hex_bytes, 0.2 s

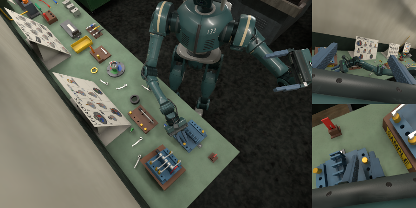R 75 1002 260, 40 64 -66, -85 0 -52, 24. L 359 561 378, -99 7 -12, -13 -22 97, 110. Base. Camera 1062, -7 90 44, 100 7 0

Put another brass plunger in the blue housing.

7EC8BA67D800800800BF9800800800800800800000800800800
